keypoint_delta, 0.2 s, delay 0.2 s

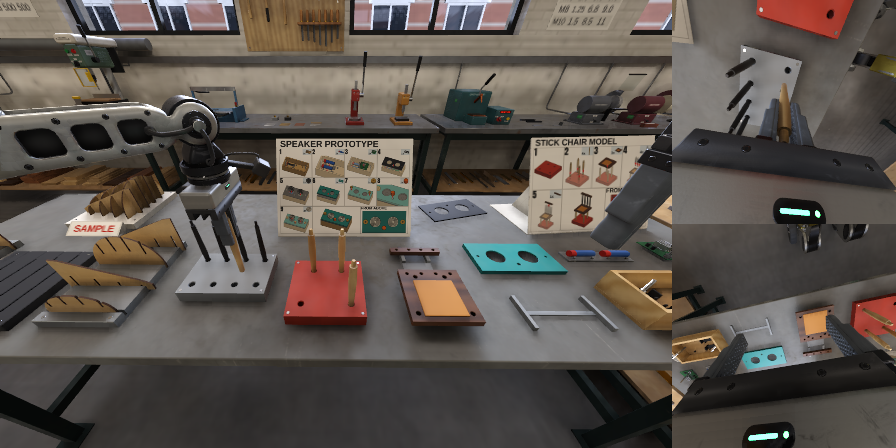R 313 124 163, 0 100 0, -100 0 0, 110. L -209 272 349, 0 100 0, 0 0 -100, 15. Base. Head 0 35. Camera 1284, 0 57 82, 100 0 0

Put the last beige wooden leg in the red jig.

R500500500 L573500497500501515500501485 B500500500
